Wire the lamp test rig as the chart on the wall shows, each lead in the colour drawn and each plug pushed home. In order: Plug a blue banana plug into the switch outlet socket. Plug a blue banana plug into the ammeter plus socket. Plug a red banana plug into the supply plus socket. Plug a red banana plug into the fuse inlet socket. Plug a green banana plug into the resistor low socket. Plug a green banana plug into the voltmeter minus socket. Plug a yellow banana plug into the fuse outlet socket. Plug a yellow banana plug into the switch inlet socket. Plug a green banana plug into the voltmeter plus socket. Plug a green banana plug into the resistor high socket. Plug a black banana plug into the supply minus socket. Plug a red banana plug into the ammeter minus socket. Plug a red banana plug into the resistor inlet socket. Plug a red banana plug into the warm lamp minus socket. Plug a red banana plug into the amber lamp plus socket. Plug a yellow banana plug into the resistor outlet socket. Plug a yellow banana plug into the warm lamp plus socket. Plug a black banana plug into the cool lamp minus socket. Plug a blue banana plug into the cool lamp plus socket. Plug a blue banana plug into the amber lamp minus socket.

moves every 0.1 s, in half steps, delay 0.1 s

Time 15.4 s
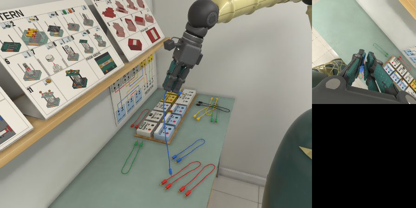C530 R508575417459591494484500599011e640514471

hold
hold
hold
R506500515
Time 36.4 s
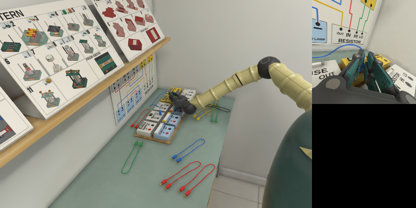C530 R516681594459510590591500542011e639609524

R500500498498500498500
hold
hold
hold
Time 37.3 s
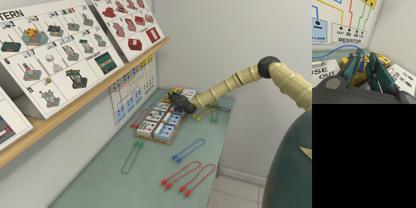C530 R516681594459512590591500542023e639608524

R500498498
R502496496
R507494487
R511490475
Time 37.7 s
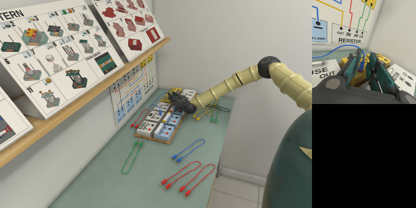C530 R517681593459512590591500542022e640608524

R518484460
R523478449498502498500
R524468441494504497500
R524454437487506495500
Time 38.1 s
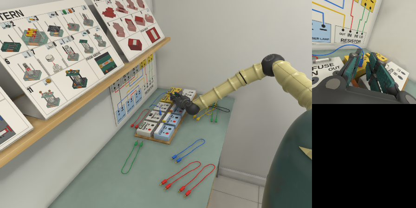C530 R520678585459513590591500541022e645605524

R506454439479512492505
R468464443471518489500
R436480446462522486500
R424492450456524487500
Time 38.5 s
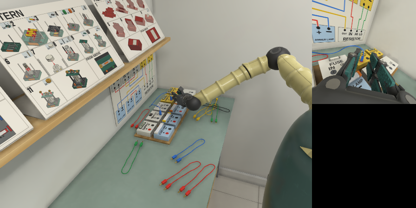C530 R521669572468528590594501534027e645596523

R423498452455524489500
R423500456453524489500
R421504458453524491500
R421504460453524495505
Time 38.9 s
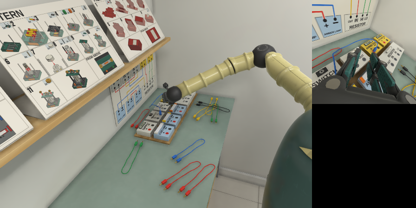C530 R502669561490563577599500513027e619592517

R422504462453524497503
R422506464452524501500
R422510466452524503500
R424516466454522505500
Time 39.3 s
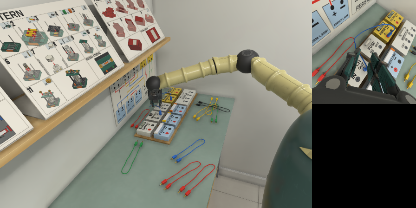C530 R485670553503587550600500495030e598598511

R426520466454522507504
R430524465455524509500
R434530467457522511504
R441540470459522512500
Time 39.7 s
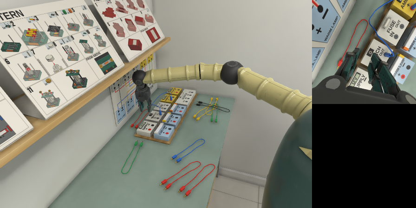C530 R469675545504599515597499477035e580610502

R451548477465520512500
R468556487475514509500
R485550494485508508500
R496538498492506505500
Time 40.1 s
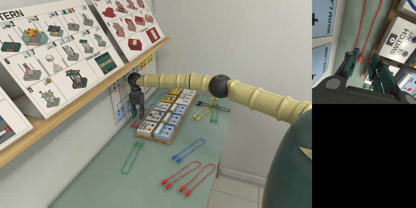C530 R460685541498600492594499465035e570620496

R500522500
R500510500
hold
hold
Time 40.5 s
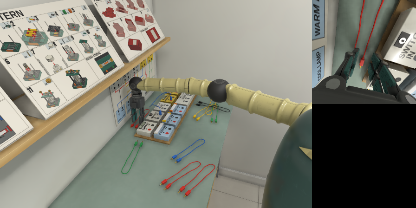C530 R459691541496599489593500463035e570624495

hold
hold
R500502498500498500483
R502506500
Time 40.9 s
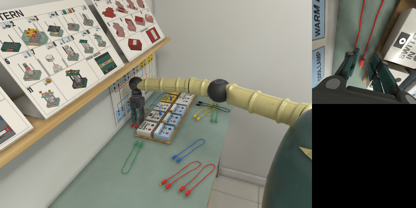C530 R459691541496599489593500463035e570624495

R502510500500496500500
R502512500
R500510500500498500500
R500508500
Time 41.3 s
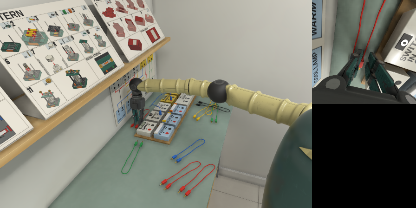C530 R460693541496599489594500465018e570625495

R498510498
R500510498
R500510498
R500510500
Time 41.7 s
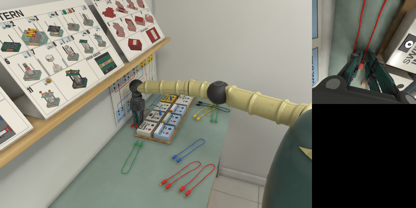C530 R460695541496599489594500466018e569626494

R498510498
R500510498
R500500500
hold
